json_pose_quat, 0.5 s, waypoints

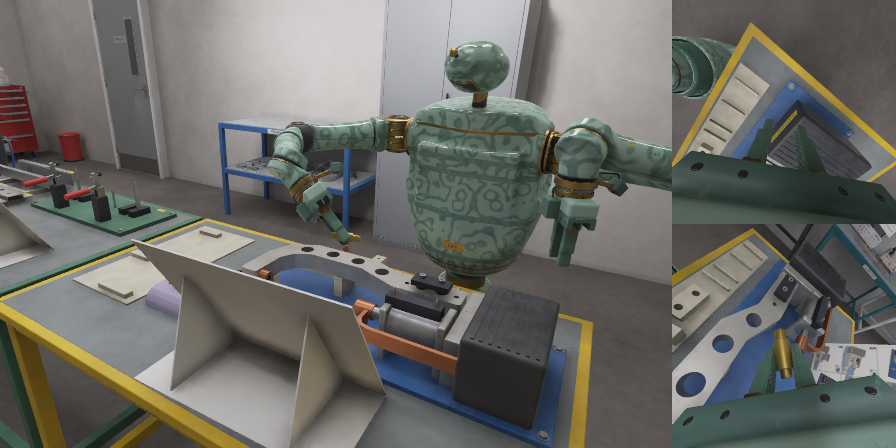R 562 -103 182, -1 75 -66, 60 53 60, 21. L 423 300 205, 0 0 -100, 87 50 0, 30. Base. Camera 1274 388 545, -76 -54 -36, -59 81 2
{"right": {"position": [0.562, -0.103, 0.182], "rotation": [0.135, -0.283, -0.865, -0.391], "gripper": 0.021}, "left": {"position": [0.423, 0.300, 0.205], "rotation": [0.002, -0.500, -0.866, 0.000], "gripper": 0.030}, "base": [0.000, 0.000, 0.000]}

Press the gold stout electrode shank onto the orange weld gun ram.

{"right": {"position": [0.624, -0.073, 0.135], "rotation": [0.213, -0.553, -0.735, -0.331], "gripper": 0.000}}
